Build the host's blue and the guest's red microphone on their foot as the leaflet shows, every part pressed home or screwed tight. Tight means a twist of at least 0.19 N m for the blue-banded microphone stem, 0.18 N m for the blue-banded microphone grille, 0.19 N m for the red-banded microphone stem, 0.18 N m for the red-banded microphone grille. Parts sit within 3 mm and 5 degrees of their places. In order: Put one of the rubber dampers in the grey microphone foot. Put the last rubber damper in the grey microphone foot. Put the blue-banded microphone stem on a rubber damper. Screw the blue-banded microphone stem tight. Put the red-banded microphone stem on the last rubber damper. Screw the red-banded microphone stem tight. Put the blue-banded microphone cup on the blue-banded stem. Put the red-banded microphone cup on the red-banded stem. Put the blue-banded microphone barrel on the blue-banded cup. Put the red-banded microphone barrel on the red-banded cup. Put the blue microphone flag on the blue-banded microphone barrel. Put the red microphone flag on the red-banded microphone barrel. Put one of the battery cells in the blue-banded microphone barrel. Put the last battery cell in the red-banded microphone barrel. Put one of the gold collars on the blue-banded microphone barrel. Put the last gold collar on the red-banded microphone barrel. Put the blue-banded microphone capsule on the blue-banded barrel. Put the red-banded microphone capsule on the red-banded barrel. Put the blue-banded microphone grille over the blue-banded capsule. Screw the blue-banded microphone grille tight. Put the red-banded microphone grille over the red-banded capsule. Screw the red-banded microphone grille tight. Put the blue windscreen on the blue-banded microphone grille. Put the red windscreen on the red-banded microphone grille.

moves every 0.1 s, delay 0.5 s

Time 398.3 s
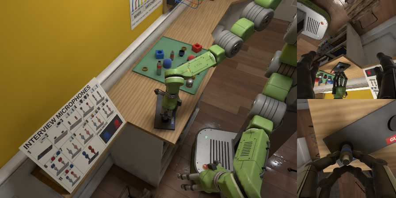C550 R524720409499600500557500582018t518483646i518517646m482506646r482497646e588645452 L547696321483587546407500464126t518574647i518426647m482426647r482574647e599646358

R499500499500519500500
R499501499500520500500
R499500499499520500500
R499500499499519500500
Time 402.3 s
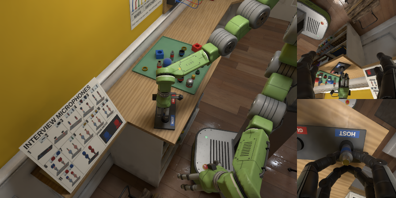C550 R517720411500600500493500400018t518483646i518517646m482506646r482497646e581642451 L547696321483587546407500464126t518574647i518426647m482426647r482574647e599646358

R503500503500519500500i498469483
R503501503499519500500i498469483
R504501503499520500500i498469483
R504500503500520500500i498469484
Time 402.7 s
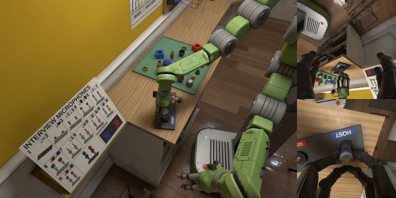C550 R517720412500600500464500407018t519483646i518517646m482506646r482497646e582643452 L547696321483587546407500464126t518574647i518426647m482426647r482574647e599646358

R504500503500520500500t500521491i498469484
R504501503500519501500i498469484
R504501502500519501500i498469483
R504501502500520500500i498469484
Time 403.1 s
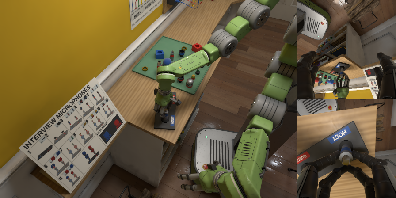C550 R517720413500600499438499421018t519483646i518517645m482506646r482497646e583645453 L547696321483587546407500464126t518574647i518426647m482426647r482574647e599646358

R504501502500520500500i498469483
R505500502500520500500i498469483
R505501502500519500500i498469484
R504501501500516500500i498469483
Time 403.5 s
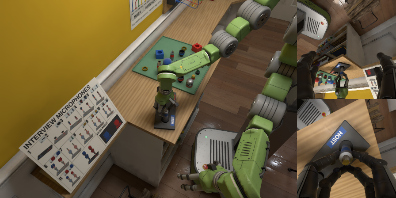C550 R518720414500600500418499443018t519483646i518517645m482506646r482497646e584646454 L547696321483587546407500464126t518574647i518426647m482426647r482574647e599646358

R504501501500512500500i498469484
R503501501500507501500i498469484
Ri497469483
R502501500500500500500i497469483
